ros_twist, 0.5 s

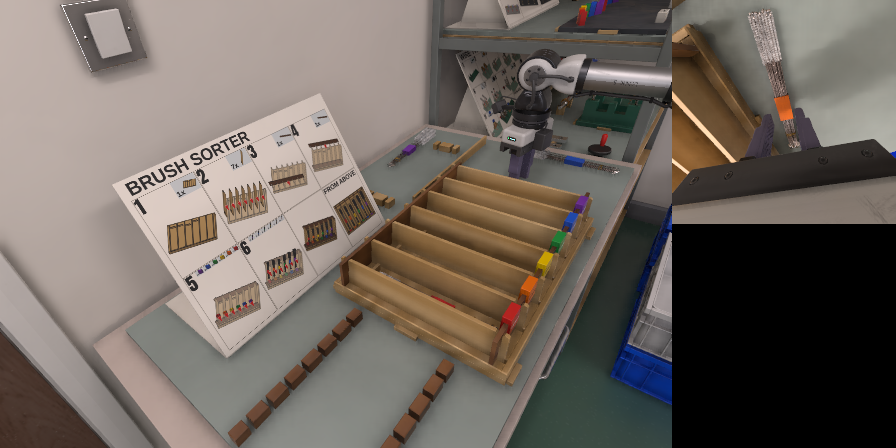R 631 -357 859, 0 -1 -100, -19 -98 1, 30. Base. Camera 404 451 1308, 58 -58 -58, -75 -65 -10

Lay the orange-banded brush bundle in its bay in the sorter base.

twist: {linear: {x: 0.002, y: -0.001, z: -0.045}, angular: {x: 0.02, y: 0.00, z: 0.00}}
gripper: {position: 0.030}
cmd_vel: {linear: {x: 0.000, y: 0.000}, angular: {z: 0.000}}
